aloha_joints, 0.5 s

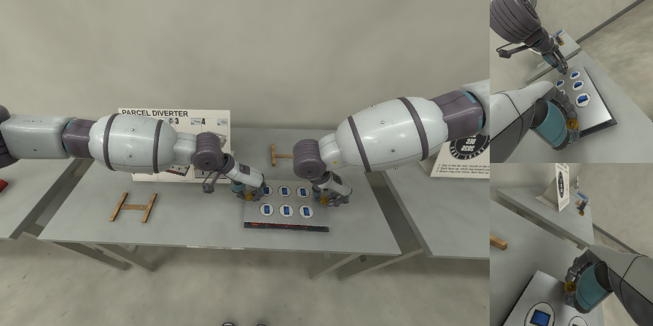R joints -65 140 46 124 -104 92 1, 484 -268 69, 0 0 -100, -12 -99 0, 19, tips 22 38 152, 34 78 154, 9 78 154. L joints 94 46 -108 121 73 -36 -4, 487 6 70, 0 0 -100, -14 99 0, 20, tips 21 -38 153, 34 -79 154, 9 -78 154. Torso joints 538. Base. Head 3 50. Camera 145 4 662, 64 3 -77, 4 -100 0
[1.645, 0.796, -1.877, 2.119, 1.278, -0.632, -0.068, 0.17, 0.021, -0.038, 0.153, 0.034, -0.079, 0.154, 0.009, -0.078, 0.154, -1.128, 2.437, 0.797, 2.164, -1.807, 1.601, 0.021, 0.16, 0.022, 0.038, 0.152, 0.034, 0.078, 0.154, 0.009, 0.078, 0.154, 0.538, 0.000, 0.000, 0.000, 0.045, 0.873]

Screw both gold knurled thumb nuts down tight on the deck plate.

[1.677, 0.689, -1.867, 1.932, 1.923, -0.854, -1.078, 0.04, 0.024, -0.059, 0.146, 0.032, -0.067, 0.151, 0.008, -0.069, 0.150, -1.139, 2.436, 0.838, 1.995, -1.423, 1.554, 0.371, 0.04, 0.023, 0.058, 0.146, 0.032, 0.066, 0.151, 0.008, 0.068, 0.150, 0.538, 0.000, 0.000, 0.000, 0.044, 0.872]
